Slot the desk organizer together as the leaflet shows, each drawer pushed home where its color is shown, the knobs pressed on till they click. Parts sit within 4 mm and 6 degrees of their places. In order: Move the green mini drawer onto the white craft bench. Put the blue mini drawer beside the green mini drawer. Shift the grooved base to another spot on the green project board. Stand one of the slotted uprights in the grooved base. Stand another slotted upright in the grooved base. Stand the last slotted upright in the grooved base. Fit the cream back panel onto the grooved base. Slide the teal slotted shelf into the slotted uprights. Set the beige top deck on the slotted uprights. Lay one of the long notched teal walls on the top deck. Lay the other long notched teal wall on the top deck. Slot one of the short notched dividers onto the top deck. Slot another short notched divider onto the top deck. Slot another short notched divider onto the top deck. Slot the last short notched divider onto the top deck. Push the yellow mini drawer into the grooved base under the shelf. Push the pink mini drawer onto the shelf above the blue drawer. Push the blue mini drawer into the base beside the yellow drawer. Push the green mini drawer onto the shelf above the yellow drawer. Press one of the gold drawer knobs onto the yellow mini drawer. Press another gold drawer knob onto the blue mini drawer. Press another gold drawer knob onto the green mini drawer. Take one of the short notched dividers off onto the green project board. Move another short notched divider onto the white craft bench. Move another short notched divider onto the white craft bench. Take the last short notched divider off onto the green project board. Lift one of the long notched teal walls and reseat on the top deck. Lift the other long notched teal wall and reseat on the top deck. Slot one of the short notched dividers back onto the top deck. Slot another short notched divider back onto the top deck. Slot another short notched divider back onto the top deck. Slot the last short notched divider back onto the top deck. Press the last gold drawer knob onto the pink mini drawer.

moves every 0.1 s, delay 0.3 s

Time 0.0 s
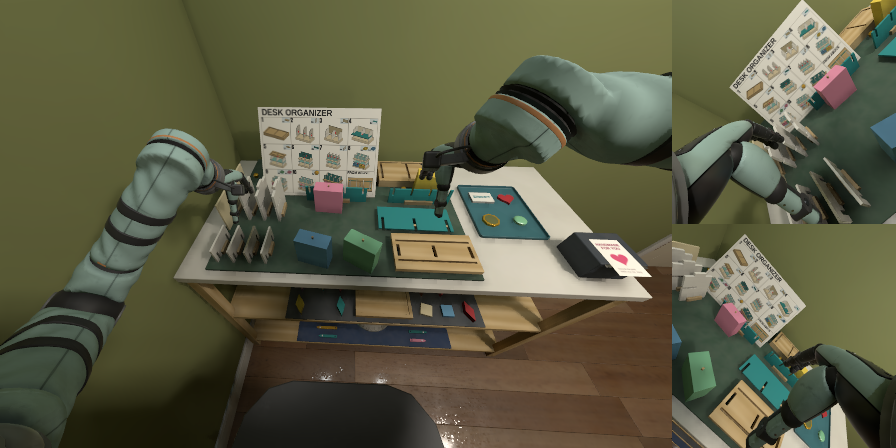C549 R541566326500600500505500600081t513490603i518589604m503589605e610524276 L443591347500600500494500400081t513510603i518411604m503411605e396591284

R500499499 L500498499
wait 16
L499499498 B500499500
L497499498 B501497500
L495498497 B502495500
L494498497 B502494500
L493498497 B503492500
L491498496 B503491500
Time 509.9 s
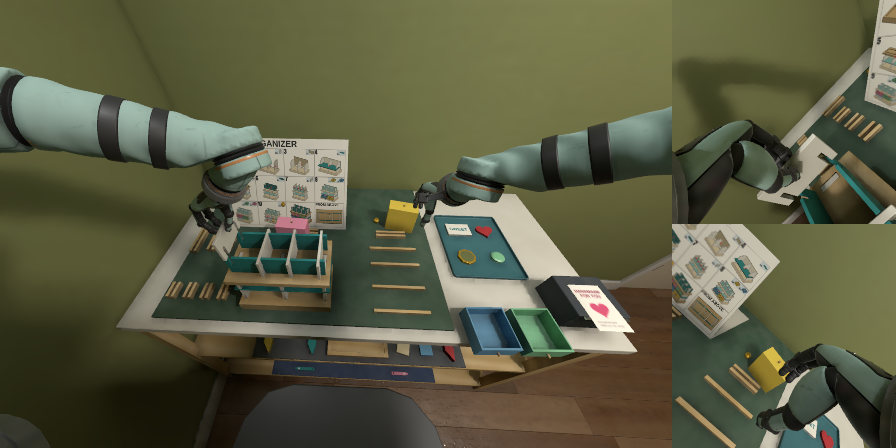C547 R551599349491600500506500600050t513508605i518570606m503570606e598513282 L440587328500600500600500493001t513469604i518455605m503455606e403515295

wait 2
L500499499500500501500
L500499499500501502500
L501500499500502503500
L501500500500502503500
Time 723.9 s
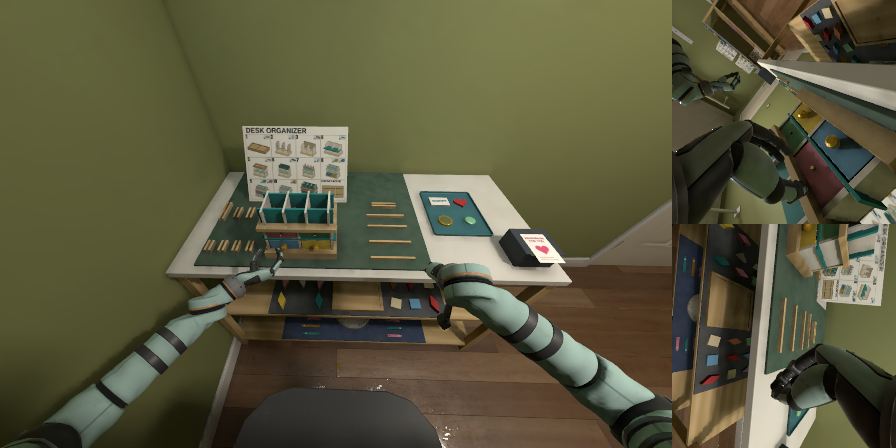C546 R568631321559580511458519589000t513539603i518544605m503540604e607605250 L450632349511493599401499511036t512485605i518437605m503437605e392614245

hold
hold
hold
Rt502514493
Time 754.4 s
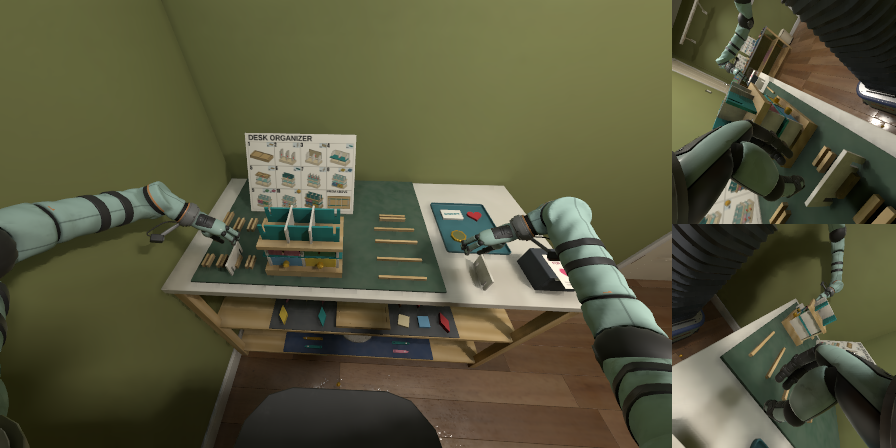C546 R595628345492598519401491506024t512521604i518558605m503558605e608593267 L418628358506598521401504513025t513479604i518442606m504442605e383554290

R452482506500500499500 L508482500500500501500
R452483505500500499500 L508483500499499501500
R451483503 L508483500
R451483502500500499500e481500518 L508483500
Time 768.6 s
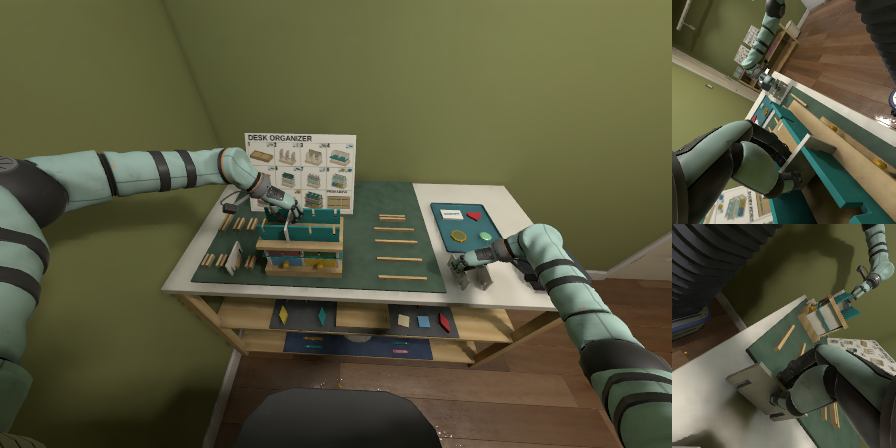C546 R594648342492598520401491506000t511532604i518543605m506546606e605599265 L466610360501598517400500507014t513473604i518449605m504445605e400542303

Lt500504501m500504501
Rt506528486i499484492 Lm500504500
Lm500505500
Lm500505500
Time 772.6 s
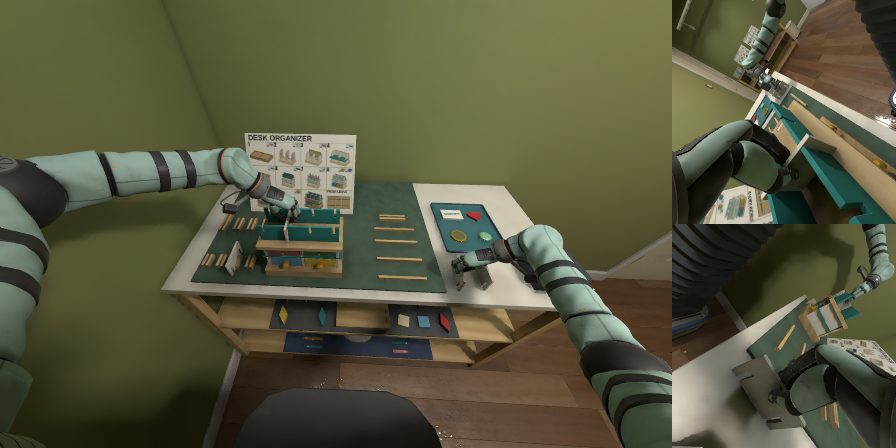C546 R594649342492598520401491506000t514533604i519546605m503545606e605599264 L466610360501598517400500507000t513468603i517455603m507455605e400542303

Rt500524488i498484493m503493496 Lt503479490i500511495m498510495
Rt499521490i498487494m503494497 Lt503482492i500509496m499509495
Rt498518492i499488495 Lt502485494i500507497m499509496
Rt499515494 Lt502487495i500506497
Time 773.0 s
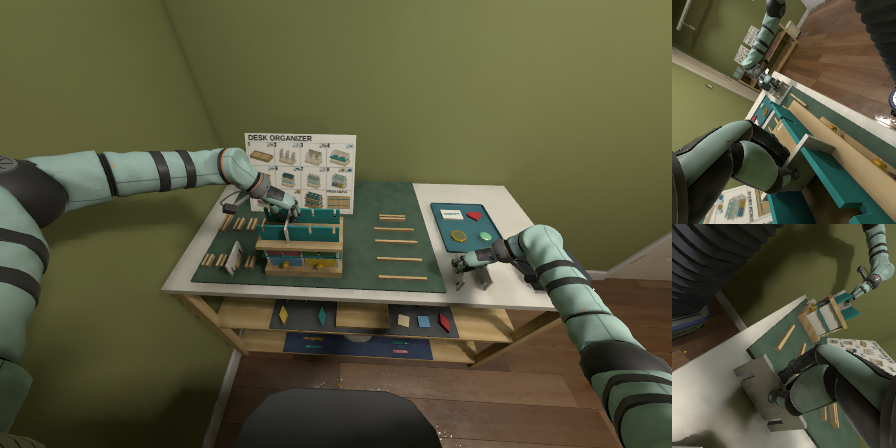C546 R594649342492598520401491506000t514533604i518546605m501544605e605599264 L466610360501598517400500507000t513468603i517455603m505455605e400542303

Rt499513494i500489495 Lt502489496i500505498m499508496
Rt499513495i499490496 Lt502489496i500504498
Ri499491497 Lt502490497i500503499m499507496
Rt499513496i499492497m500493497
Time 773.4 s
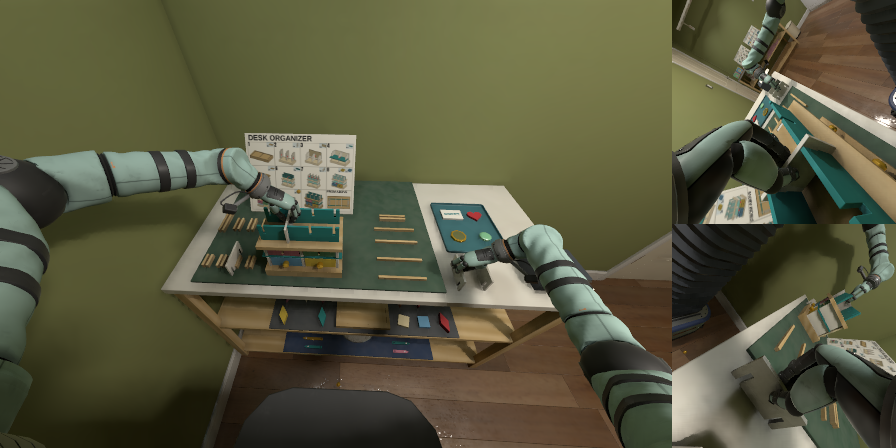C546 R594649342492598520401491506001t512532604i518546605m503545605e605599264 L466610360501598517400500507001t513468604i517455603m505455605e400542303

Rm500494497 Lt502490497m500506497
Ri500493497 Lt502491497i500503499
Rt500513495 Lm501505497
hold
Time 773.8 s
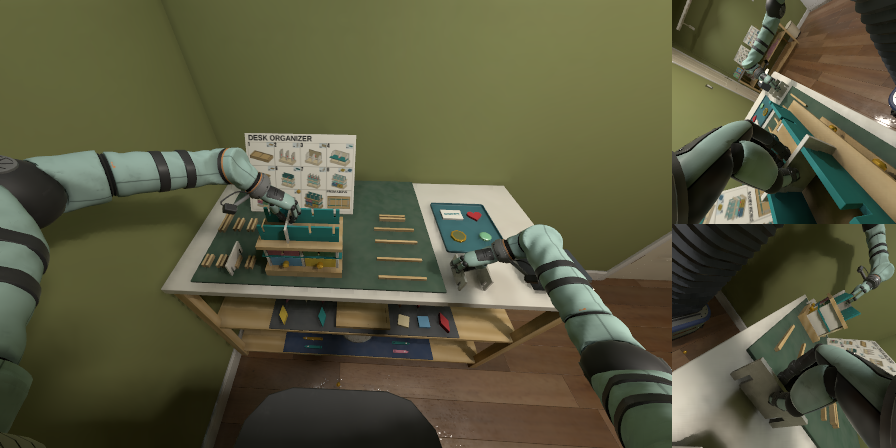C546 R594649342492598520401491506001t512531604i517545605m503545605e605599264 L466610360501598517400500507002t513469604i518454603m502455605e400542303

Lt501491497
Ri499494498 Lt501490497m501507497
hold
hold
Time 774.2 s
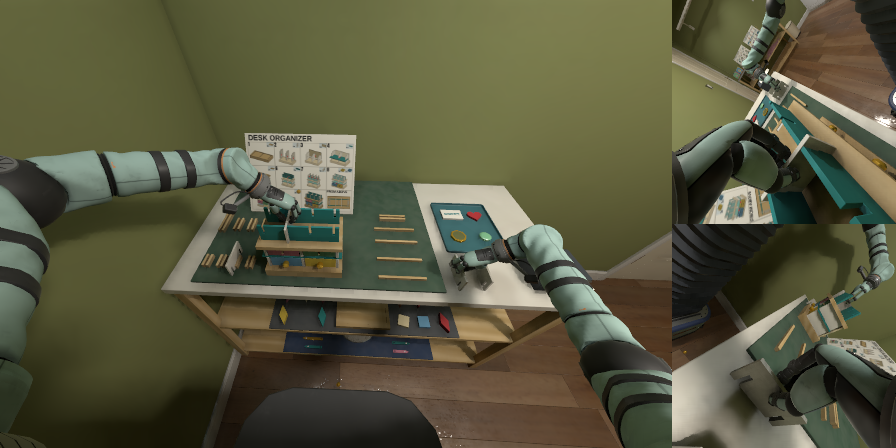C546 R594649342492598520401491506001t512531604i519545605m503545605e605599264 L466610360501598517400500507002t513469604i518454604m503455605e400542303

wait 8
Rt501512496i499493497
hold
hold
hold
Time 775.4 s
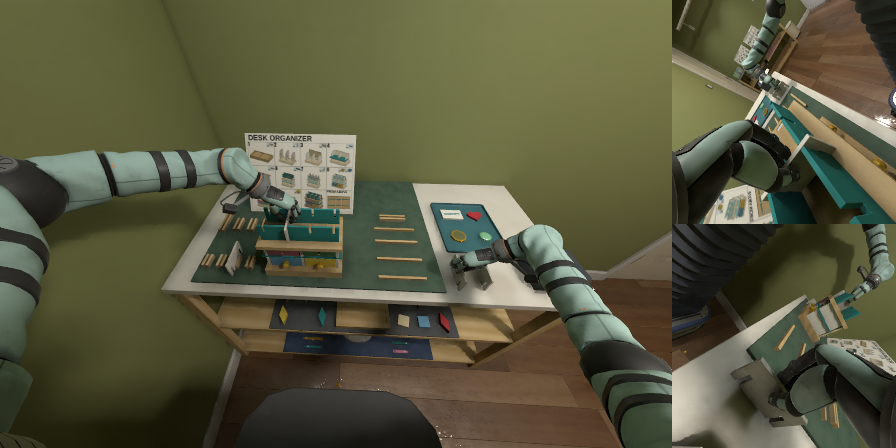C546 R594649342492598520401491506001t512531604i518545606m503545605e605599264 L466610360501598517400500507002t513469604i518454604m503455605e400542303

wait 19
Lt501491497i499504499
hold
R500499499
hold
R499499499
R499499499
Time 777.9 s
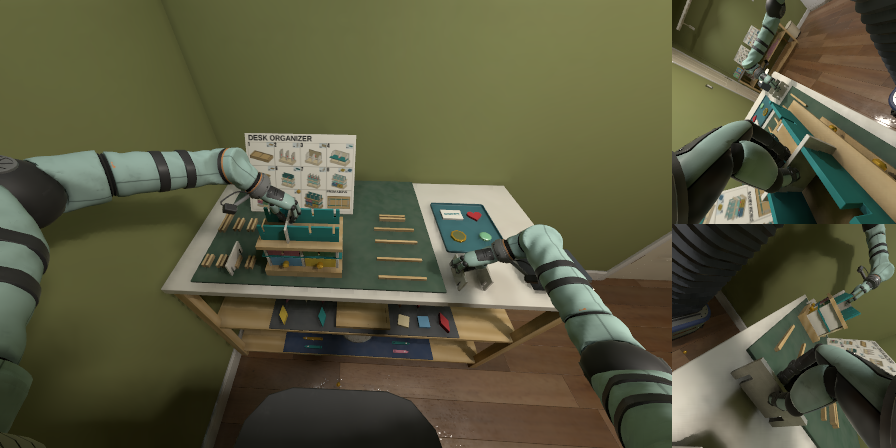C546 R594649342492598520401491506001t512531604i518545605m503545605e605599264 L466610360501598517400500507002t513469604i517454604m503455605e400542303

R500500499
hold
R499498499
hold
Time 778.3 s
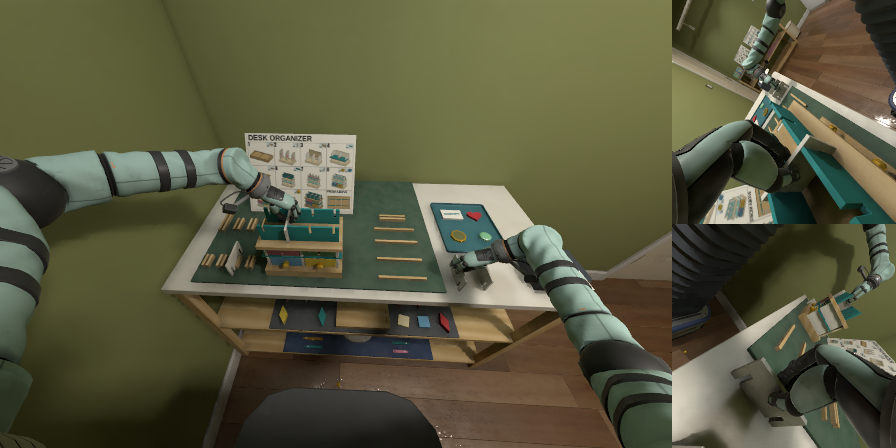C546 R594649342492598520401491506001t512531604i518545605m503545605e604599264 L466610360501598517400500507002t513469604i517454604m503455605e400542303

hold
Rt502513495m501495498
hold
hold
Rt501511497i499494498 L500497499
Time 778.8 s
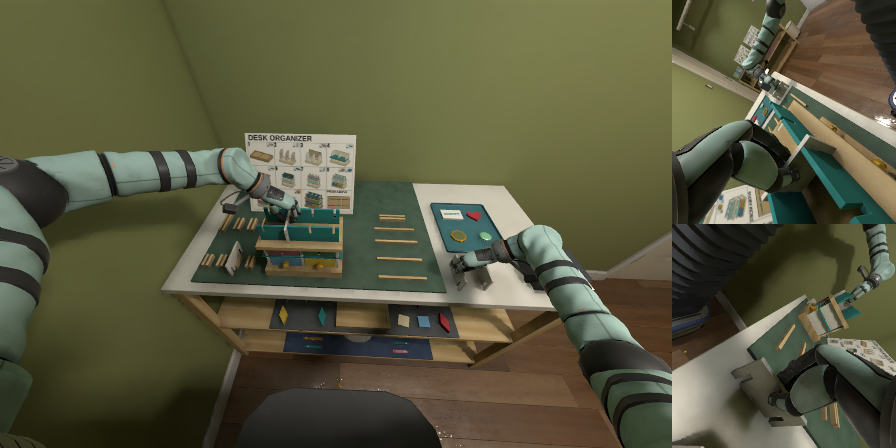C546 R594649342492598520401491506001t512531604i518545605m503545605e604599265 L466610360501598517400500507002t513469604i517454604m503455605e400542303

Rt500504499i500497499m500498499 L500495499
Rt500499500i500501500m500501500 L500493499t500491497i500505498
Ri500500499m499500500 L500493499
Ri500501500m500501500 L500494498
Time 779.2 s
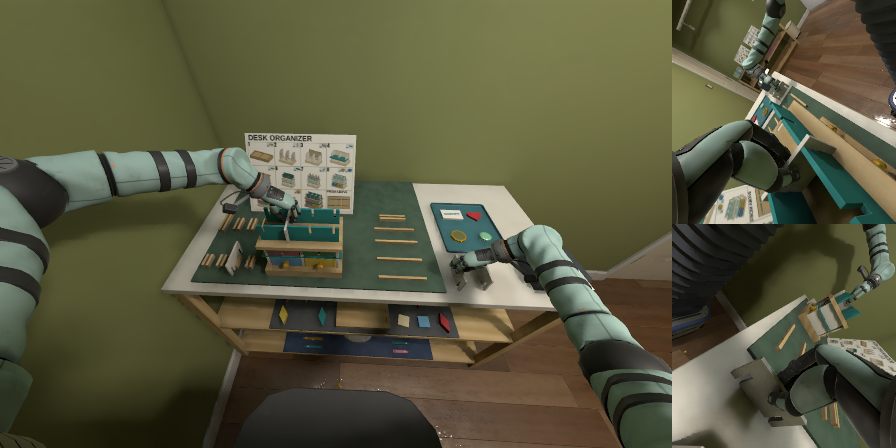C546 R594649342492598520401491506002t513531604i518545605m503545606e605599265 L466610360501598517400500507002t513469604i517454604m503455605e400542303

L499494498
Rt500498500i500502500m500502500 L499493499
Ri500503500m500503500 L499493499
Rt500492500i500509500m500509500 L499494499
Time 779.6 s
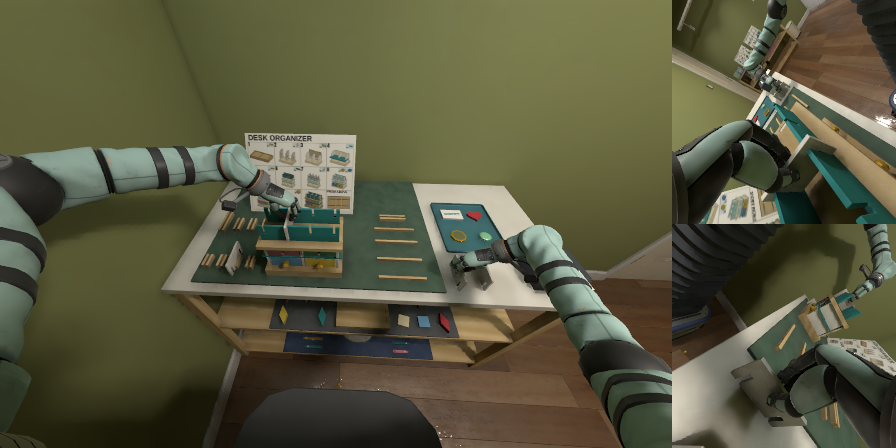C546 R594649342492598520401491506005t513529605i518546605m503546606e604599264 L467607360501598517400500507002t512469604i517455604m503455605e400541303

Rt500492500i500510500m500510500 L499493499
Rt500494500 L499493499
L499493498
L500493498
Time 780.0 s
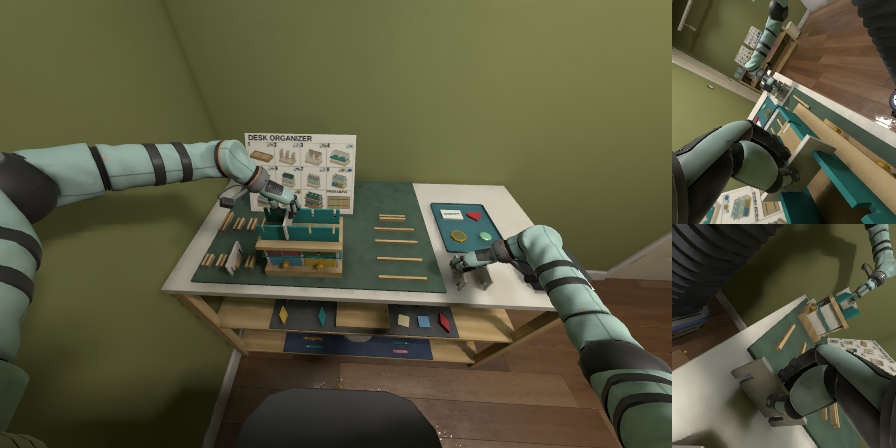C546 R594649342492598520401491506011t513527605i518550605m503550606e604599264 L466605360501598517400500507002t512469604i517455604m503455605e399540302

L500493499
L500493499
L499493499
hold
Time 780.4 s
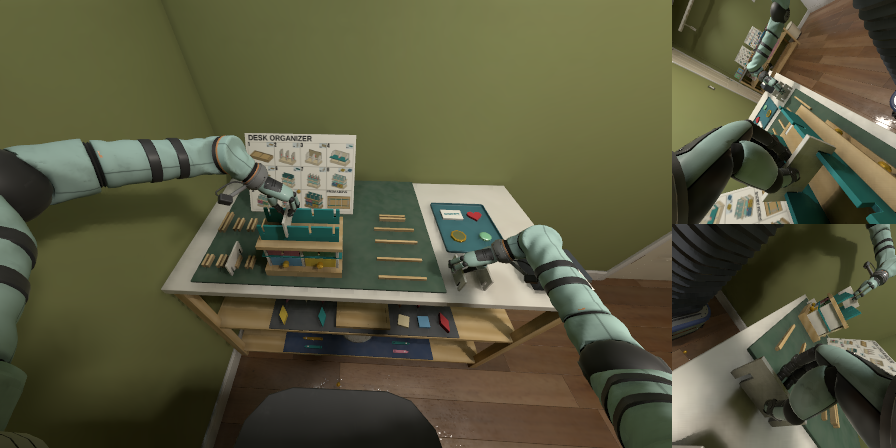C546 R594649342492598520401491506025t513521604i518558605m503558606e604599264 L466603360501598517400500507001t512469604i517455604m503456605e399538302

hold
L500498499
Lm500505498
R500498499
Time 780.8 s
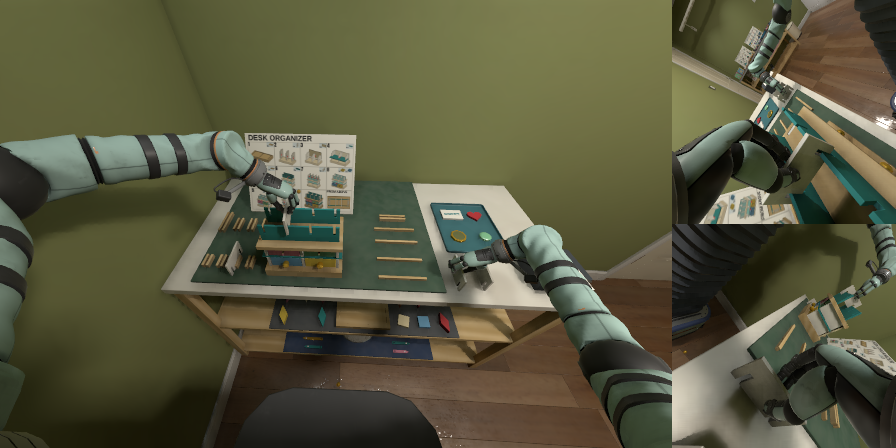C546 R594649342492598520401491506025t513521605i518558605m503558606e604599264 L466601360501598517400500507001t513469604i517455604m503456605e399537302

R500495499 L500496498
R500490498 L499493498
R499484498 L496490499
R497479498 L491487498
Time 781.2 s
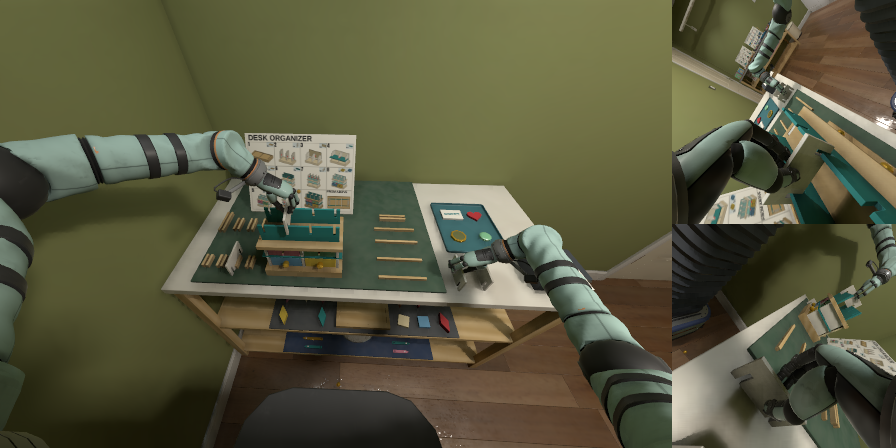C546 R594649342492598520401491506025t513521604i518558605m503558606e604599265 L466601360501598517400500507001t513469604i517455604m503456605e399537302

R495474497 L483487497
R493470495 L474488496
R490468494 L464491496
R489468493 L456495496
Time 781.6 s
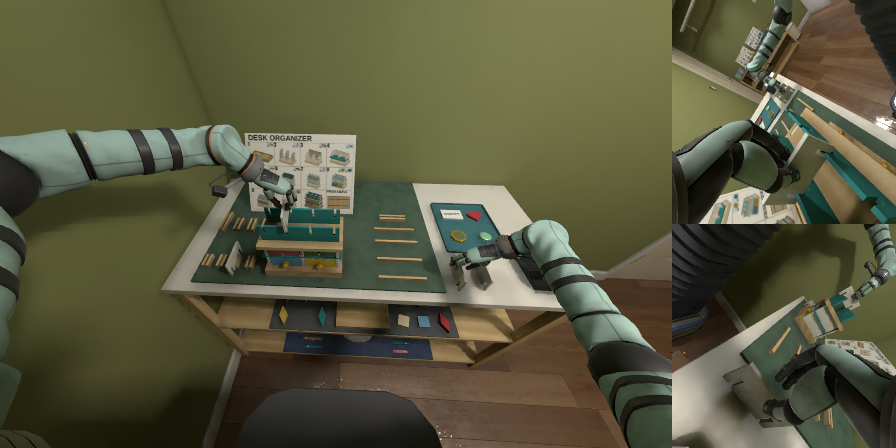C546 R594643341493598520401491506025t513521605i518558605m503558606e607598263 L465597360501598517400500507001t513469604i517455604m503456605e398535301

R489468493 L454499497
R490469493 L457503497
R490470492 L463510496
R489471492 L471519496
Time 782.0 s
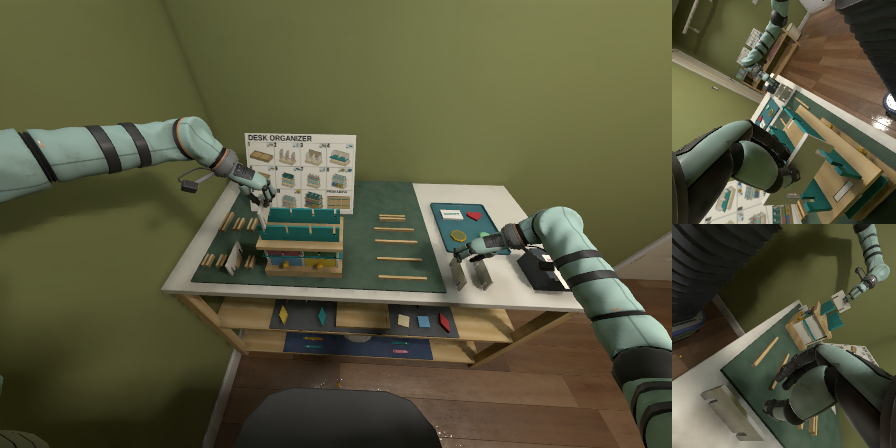C546 R590630339493598520401492506025t513521605i518558605m503558606e611594260 L450594359502598518400500507001t513469604i517455604m503456605e390534295

R487471491 L480528496
R486472491 L486535496
R488475492 L491538496
R490479493 L494537496
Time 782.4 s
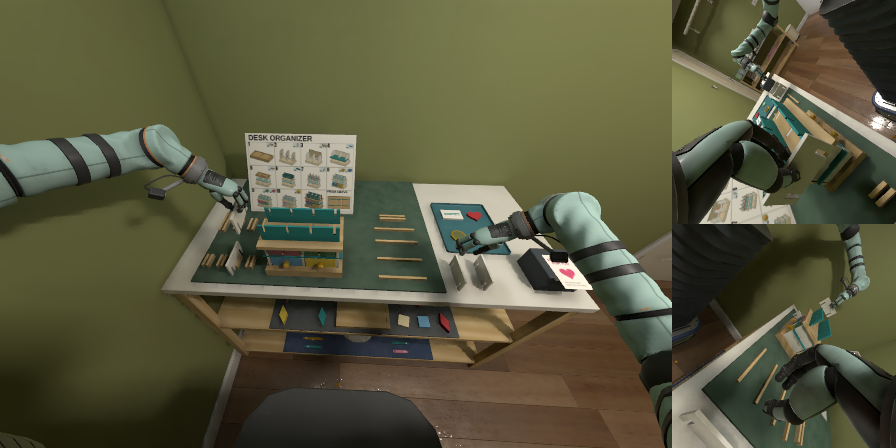C546 R585617337493598521401492506025t513521605i518558605m503558606e616590258 L434599359502598517400501507001t513469604i517455604m503456605e384537290

R492484494 L496532497
R495488496 L498525498
R496492497 L499520498
R497496498 L499517498
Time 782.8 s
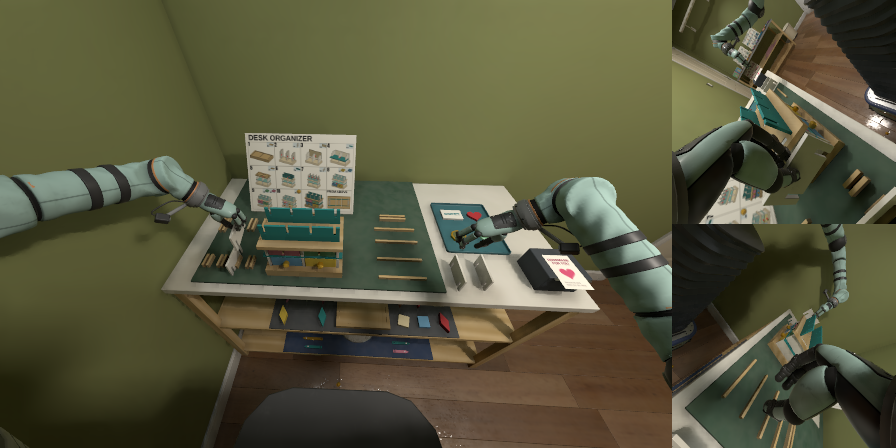C546 R580607333493598520401492506025t513521605i518558605m503558606e619585258 L429616358502598517400500507001t513469604i517455604m503456605e384546290

R498497498 L499515499
R497497498 L500515499
R497496498 L500515499
R498496498 L500515498
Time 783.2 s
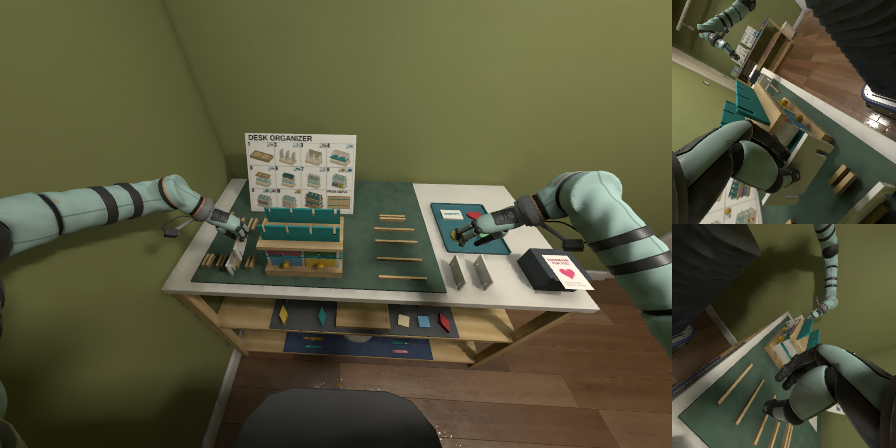C546 R578603333493598520401491506025t513521605i518558605m503558606e619584258 L428626357502598517400500507001t513469604i517455604m503456605e384551291

R498497498 L501515499
R498497498 L500515499t499491497
R498497498 L500513499
R498497498 L501510498
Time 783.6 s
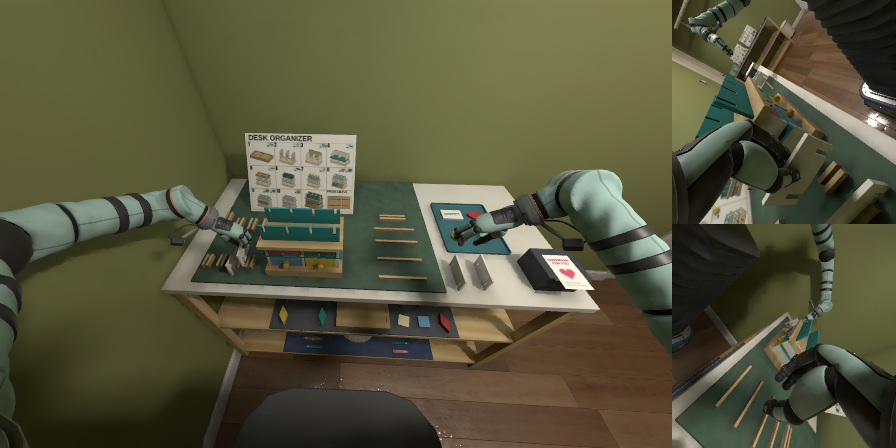C546 R577603332493598520401491506025t513521605i518558605m503558606e620583258 L428633357502598517400500507001t513469604i517455604m503456605e386556292

R499497498 L500507499
L499504499
hold
hold
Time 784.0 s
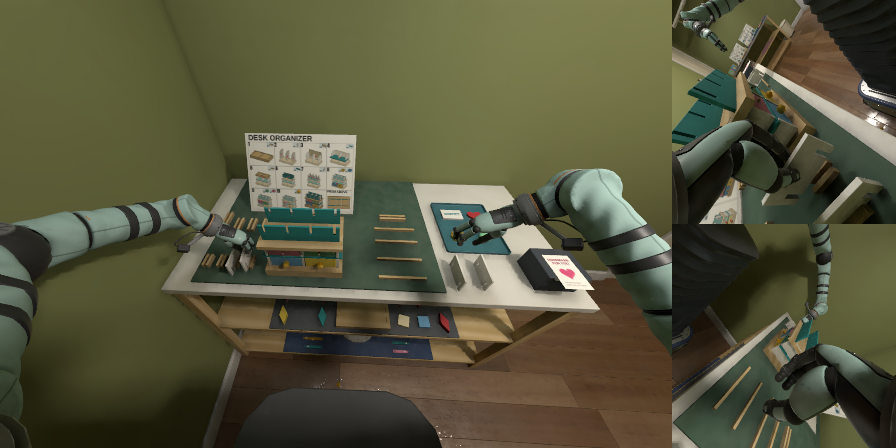C546 R576602332492598520401491506025t513521605i518558605m503558606e620583258 L428640357502598517400500507001t512469604i517455604m503456605e387560293

hold
L500499499500503501500
L500500499499506501500
L501500499499506501500
